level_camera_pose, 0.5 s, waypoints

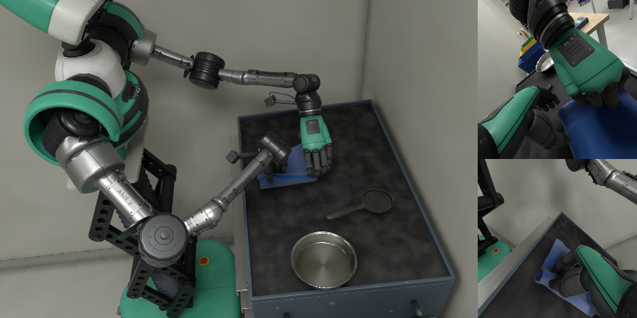R -24 847 810, 0 100 0, -8 0 100, 5, tips 15 32 125, 22 52 126, 4 52 126, -12 47 122, -28 49 109. L 90 827 821, 0 100 0, -7 0 100, 62, tips 15 -8 124, 21 -85 125, 4 -84 125, -13 -84 122, -29 -84 111. Camera 889, -9 69 72, 99 13 0
R494712453500600500492500600005t500500500i500500500m500500500r500500500l500500500 L523707455500600500493500600062t500500500i500500500m500500500r500500500l500500500

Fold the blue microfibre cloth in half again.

R494712453500600500492500600000t502520494i499491496m500494497r499499499 L524704470497597474506526596063t500501500m500498500r501498499l501496499
